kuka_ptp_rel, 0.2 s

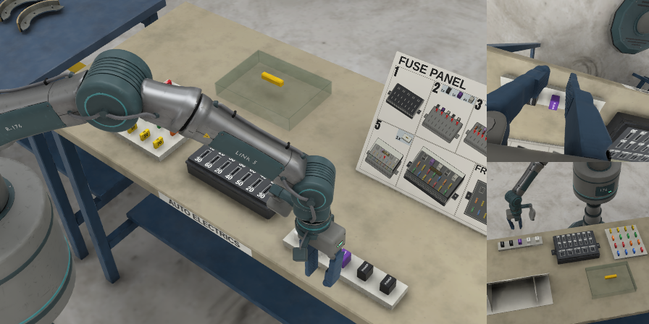R joints 70 63 63 0 54 -59, 276 -662 79, 0 1 -100, 19 98 1, 32. Torso joints 305. Base. Camera -482 -1047 1221, 59 41 -70, 50 -86 -8

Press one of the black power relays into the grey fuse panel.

PTP_REL {A1 0.01, A2 -0.34, A3 0.56, A4 0.01, A5 -0.30, A6 -0.02}
SET_base({forward 36.0, left -32.3, turn_left -0.09})
